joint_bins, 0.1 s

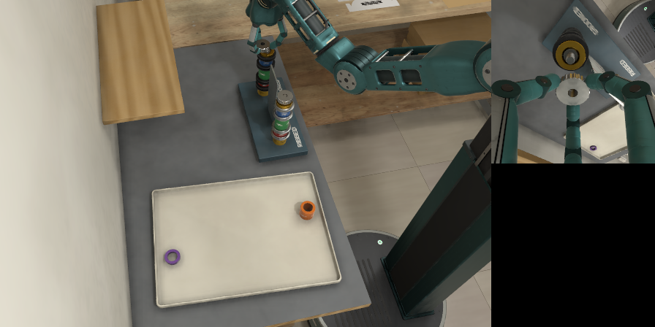R joints 54 46 74 -13 -82 -162, 398 -486 249, 0 0 -100, -25 97 0, 37, tips 0 -27 151, 23 13 151, -23 13 152. Torso joints 835. Base. Camera 645 484 1124, -12 -55 -83, -98 19 2

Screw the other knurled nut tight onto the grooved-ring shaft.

130 129 122 128 132 130 38 128 128 128 128 128 128 128 128 128 128 128 128 128
